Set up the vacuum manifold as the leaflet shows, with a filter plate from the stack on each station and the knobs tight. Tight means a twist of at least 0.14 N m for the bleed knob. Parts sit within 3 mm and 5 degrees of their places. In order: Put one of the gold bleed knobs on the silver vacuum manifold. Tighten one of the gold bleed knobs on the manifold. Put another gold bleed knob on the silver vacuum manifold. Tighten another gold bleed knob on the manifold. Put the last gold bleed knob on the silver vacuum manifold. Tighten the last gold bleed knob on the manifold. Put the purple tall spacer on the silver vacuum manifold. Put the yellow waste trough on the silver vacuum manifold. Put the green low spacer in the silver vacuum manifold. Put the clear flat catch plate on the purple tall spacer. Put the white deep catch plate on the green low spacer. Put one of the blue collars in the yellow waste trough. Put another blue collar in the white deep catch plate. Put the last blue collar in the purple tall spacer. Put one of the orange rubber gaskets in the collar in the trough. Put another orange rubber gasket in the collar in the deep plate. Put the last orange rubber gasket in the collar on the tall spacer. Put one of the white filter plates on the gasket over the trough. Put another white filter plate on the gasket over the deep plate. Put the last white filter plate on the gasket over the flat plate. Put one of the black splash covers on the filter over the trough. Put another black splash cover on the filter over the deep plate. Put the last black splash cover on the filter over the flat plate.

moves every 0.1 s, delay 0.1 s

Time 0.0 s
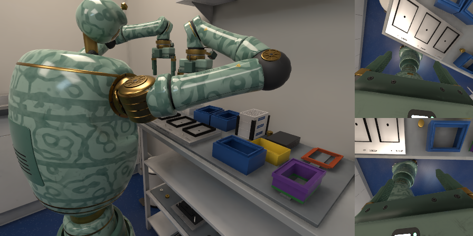C519 R520539418500600500578500438110e557510363 L488530489500600499578500438110e417486502

hold
L495501502
L487503505500499500500
R499499500 L476506510500497500500
L466508515500496500500
L458510518500495500500
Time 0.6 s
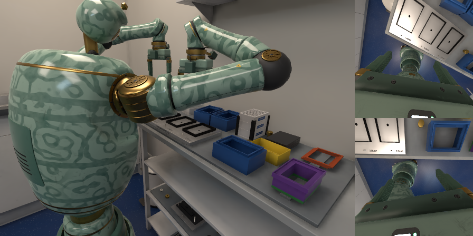C519 R520539418500600500578500438110e558510363 L481532492500600499580500440110e412486505

L455511520500495500500
L454512520500495500500
L453512520500495501500
L454511521500495501500
L454512521500494501500
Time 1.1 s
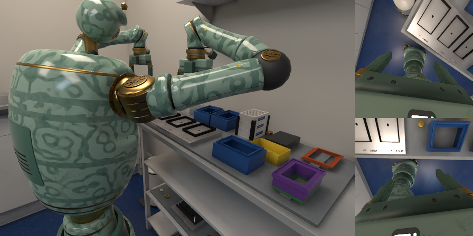C519 R520539418500600500578500438110e557510363 L455538502501600500586499448110e386491513

L453512520500494501500
L453512520500495501500
L454511521500495501500
L453512521500495501500
L458511519500495501500
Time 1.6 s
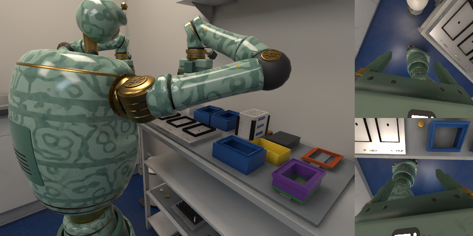C519 R520539418500600500578500438110e558510363 L430545512501600500590499457110e360501512

L463509517501495501500
R500500499 L471507513501497501500
L482504508500498501500
L491502504
hold
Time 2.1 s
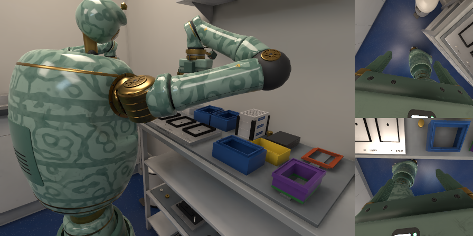C519 R519539417500600500578500438110e558510363 L414549518500600500593500463110e344512507

L499500500
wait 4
R499500500
R498500500500501501500
R496501500500502503500
R494501500500503504500e500500497
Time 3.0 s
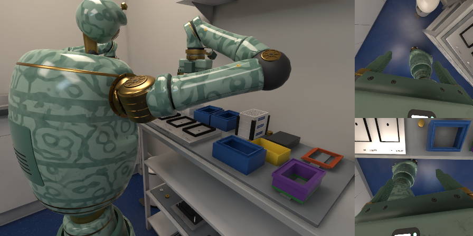C519 R519539418499600500578500437110e558510363 L413549519500600500593500463110e344512507

R492501500500504506500e499498495
R489501500500505508500e500501495
R487502500500506509500e500502495
R484502501500508511500e500503496
R482500501500510513500e500505496
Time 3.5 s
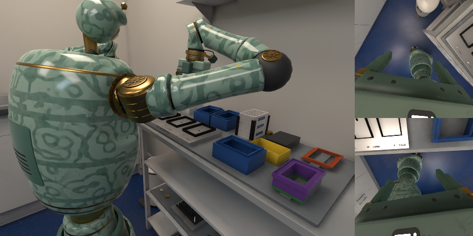C519 R514540418487599499572509431110e557511361 L413549519500600500593500463110e344512507

R479498502499511515500e500503493
R476496502498513517500e500504494
R473493503497515520500e499504495
R471490504495517523500e500505491
R470485506494520525500e499505492
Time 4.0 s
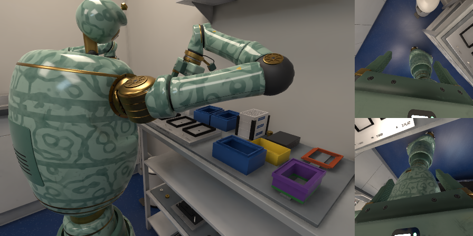C519 R502539418459591501549523416110e558513359 L413549519500600500593500463110e344512507

R470480508492521527500e499505492
R472474510489523530500e498504491
R475468513485525533500e498505491
R479463516482526535500e499507491
R486458520479526538500e498507490
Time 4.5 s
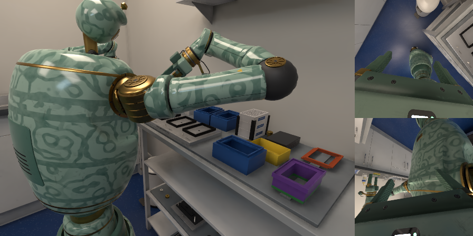C519 R486526423421560510498514401110e557515354 L413549519500600500593500463110e344512507

R495454524476527541500e497507489
R506453528472527544500e498507488 Le500500500
R517455531469526547500e498508488
R529460534466525549500e498507489
R541467536464524551500e497506488 Le500500500
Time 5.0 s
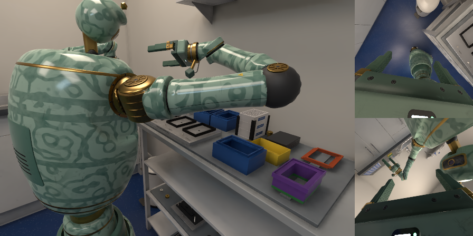C519 R485502437408505538465446423110e557518349 L413549519500600500593500463110e344512507

R551478536463523554500e497507489
R560490535463522557500e497507489
R566503533464521559500e497505490
R568516529464521559500e497504491 Le501503501
R566529523466521557500
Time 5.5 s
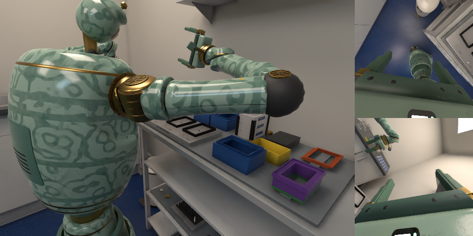C519 R513493458447474581532406491110e556520344 L413549519500600500593500463110e344512507

R563539518467522556500
R555544510468522552500
R545546503469522547500e500493502 Le500500500
R535546497471522541500e500491505
R526543492473521535500e501490507
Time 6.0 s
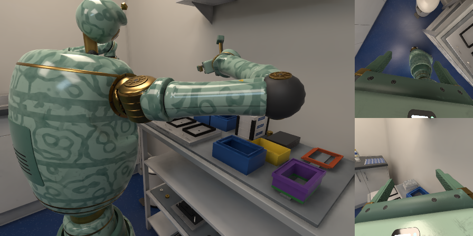C519 R543514468495510599597478507110e555520343 L413549518500600500593500463110e344513507

R518540486473520531500
R510536481474519528500
R505532476474518525500
R500526473475517522500
R497521471476516519500
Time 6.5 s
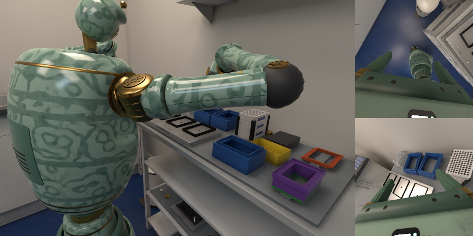C519 R552536460509561579591528468110e556515347 L413549519500600500593500463110e344512507

R494516470477515516500
R493511469477513513500
R493506469479511511500
R493503471481510509500
R494500472482509507500e499491507
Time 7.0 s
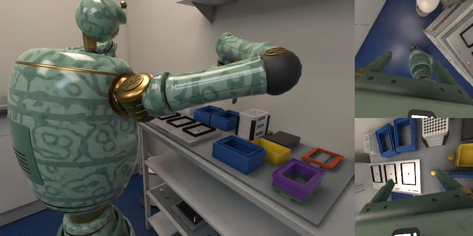C519 R550544444504590544569529434110e555509350 L413549519500600500593500463110e344512507

R495497475484508505500e499492507
R495496477485506504500e499492507
R496495479487505503500e499493505
R497494482489504502500e499493506
R498494485491503501500e499494504
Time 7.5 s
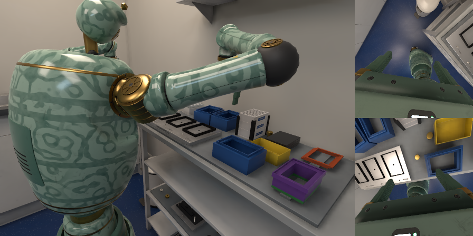C519 R548543430500599515556512418110e554505352 L413549519500600500593500463110e344513507

R498494488492503501500e499494503
R499495490494502501500e499495503
R499496493495501500500e499496501
R499497495496501500500e500498502
R500498497
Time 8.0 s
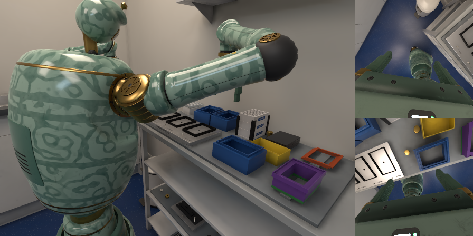C519 R548541423500600502552502415110e554503353 L413549518500600500593500463110e344513507

hold
hold
hold
hold
B503498503
B508494508
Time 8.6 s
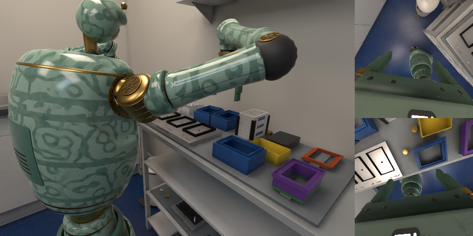C519 R548540423500600500552500415110e554503353 L413549519500600500593500463110e344513507

B513491513
B518487518
B521485521
B522485522
B521485521
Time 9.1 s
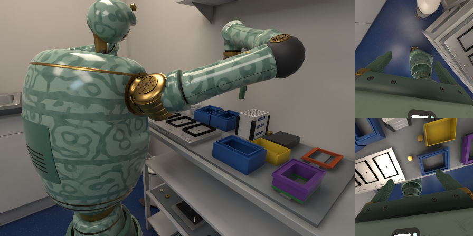C519 R555540432500600500557500418110e565503363 L415549521500600500595500468110e347513506

B518487518
B513491513
B507495507
hold
hold
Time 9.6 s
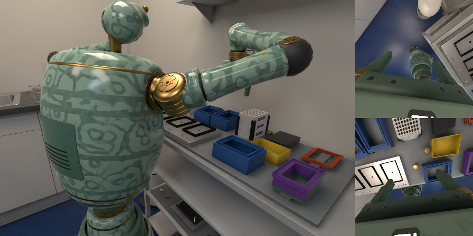C519 R562540443500600500561500421110e576503375 L418549523500600500597500474110e350513504

hold
hold
L500500500
R500500500e500499500 Le500498500
R500501500e500496499 L500500500e499495499
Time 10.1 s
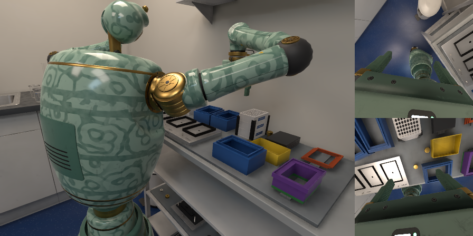C519 R562540443500600500561500421110e576503375 L418549523500600500597500474110e350513504

Re500493498 Le498491498
R499500499e500491498 Le498489497
Re500491498 L499500499e498489497
Re500492498 Le498490498
R500499499 L500499499
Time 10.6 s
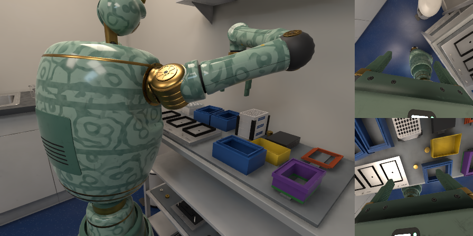C519 R562540443500600500561500421110e576499374 L417549523499600500597500474110e349508503

Re499495499 L500498499e499494498
L500499500
hold
hold
hold
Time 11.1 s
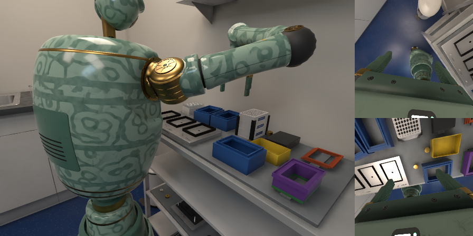C519 R562540443500600500561500421110e575497373 L417549523500600500597500474110e349505503

R497508498500487500490
R495519497500472500475
R494527495500462500500
R493531494500456500485
R492532494499454500500
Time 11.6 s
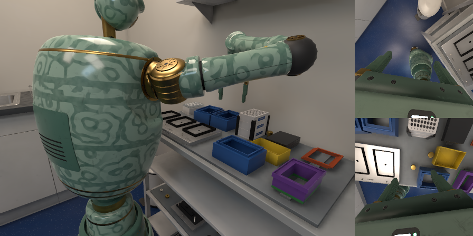C519 R560549441500600500589500455072e577502372 L418549523500600500597500474110e349505503

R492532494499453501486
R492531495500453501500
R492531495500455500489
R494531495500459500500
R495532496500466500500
